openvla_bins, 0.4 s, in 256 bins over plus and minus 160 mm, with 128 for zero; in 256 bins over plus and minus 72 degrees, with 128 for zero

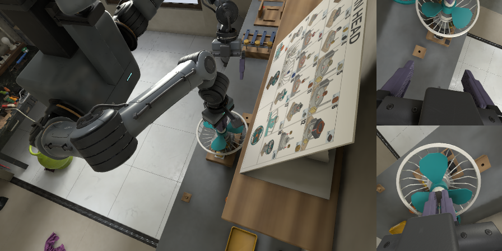R 111 0 829, 20 48 85, 68 -70 23, 11. L 140 -183 884, 8 85 51, -96 -7 27, 94. Base. Camera 907, -20 -48 -85

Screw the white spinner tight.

128 128 128 146 171 204 28 128 128 128 128 128 128 255 128 128 128
